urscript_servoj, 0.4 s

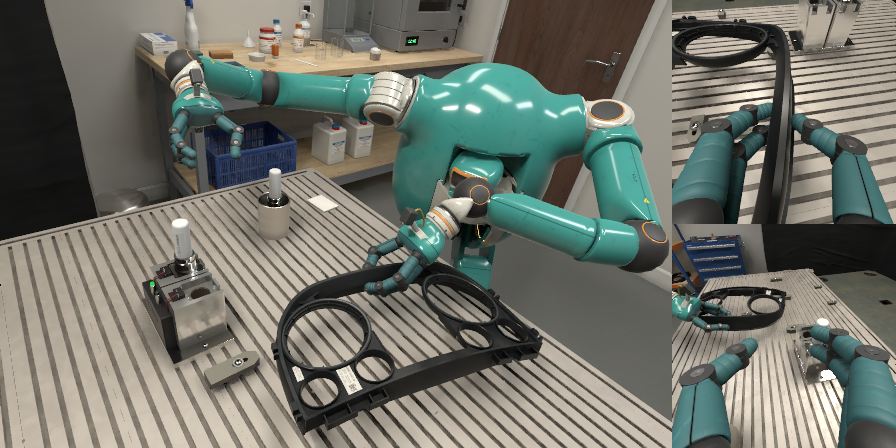R joints -26 74 64 96 -45 63 -143, 409 -525 244, 76 53 -38, 58 -81 2, 58, tips 0 -38 146, 12 37 147, -12 37 147. L joints 89 21 -64 102 -146 60 -45, 484 -223 80, 47 -67 -58, -83 -55 -4, 10, tips 0 16 145, 12 -16 146, -12 -6 146. Torso joints 430. Camera 1058 -239 563, -84 -8 -54, -15 99 8
servoj([-0.4469, 1.2949, 1.1107, 1.6839, -0.7828, 1.1012, -2.4942]) # right
rq_move(139) # right
set_thumb([0.000, -0.038, 0.146]) # right
set_index([0.012, 0.037, 0.147]) # right
set_middle([-0.012, 0.037, 0.147]) # right
servoj([1.5489, 0.3605, -1.1152, 1.7889, -2.5527, 1.0517, -0.7924]) # left
rq_move(234) # left
set_thumb([0.000, 0.016, 0.145]) # left
set_index([0.012, -0.016, 0.146]) # left
set_middle([-0.012, -0.006, 0.146]) # left
set_torso([0.430])

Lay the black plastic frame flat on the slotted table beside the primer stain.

servoj([-0.4472, 1.2948, 1.1082, 1.6847, -0.7839, 1.0999, -2.4944]) # right
rq_move(138) # right
servoj([1.5286, 0.5229, -1.1366, 1.9575, -2.3032, 0.8830, -1.0611]) # left
rq_move(255) # left
set_thumb([0.000, -0.004, 0.135]) # left
set_index([0.012, 0.001, 0.139]) # left
set_middle([-0.012, 0.009, 0.137]) # left
